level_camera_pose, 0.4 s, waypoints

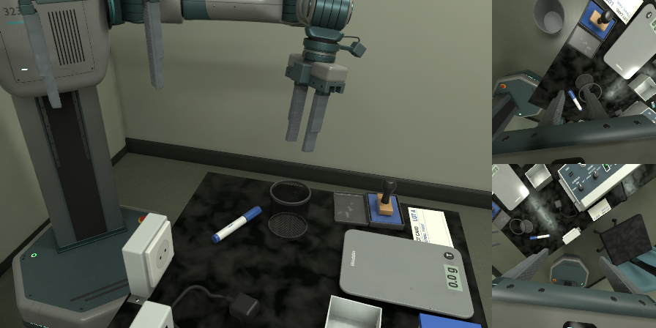R -189 216 538, 0 100 0, -87 0 -49, 128. L 115 415 748, -15 97 -17, 49 -7 -87, 47. Camera 584, 0 53 85, 100 -1 0
R453554384500600500413500451128 L529604437485597483549493413047

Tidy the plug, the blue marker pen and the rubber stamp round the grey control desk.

L512611436480594473569495428037
